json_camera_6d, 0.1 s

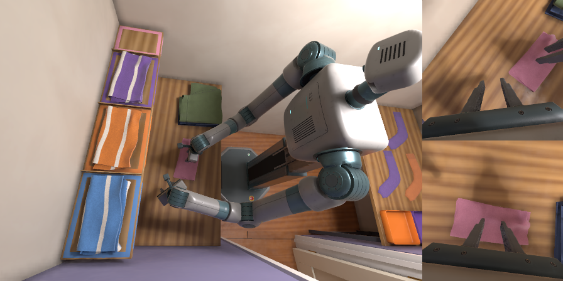R -136 93 1187, -32 31 89, 13 -92 36, 46. L -231 244 1049, -38 6 92, 76 -55 34, 46. Base. Camera 1202, 17 -34 -92
{"right": {"position": [-0.136, 0.093, 1.187], "rotation": [-0.938, -0.231, -0.260, 0.127, -0.923, 0.363], "gripper": 0.046}, "left": {"position": [-0.231, 0.244, 1.049], "rotation": [-0.527, -0.834, -0.165, 0.761, -0.550, 0.345], "gripper": 0.046}, "base": [0.000, 0.000, 0.000]}

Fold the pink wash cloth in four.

{"right": {"position": [-0.137, 0.097, 1.197], "rotation": [-0.938, -0.231, -0.260, 0.126, -0.923, 0.364], "gripper": 0.046}, "left": {"position": [-0.231, 0.244, 1.049], "rotation": [-0.527, -0.834, -0.165, 0.761, -0.550, 0.345], "gripper": 0.046}, "base": [0.000, 0.000, -0.001]}
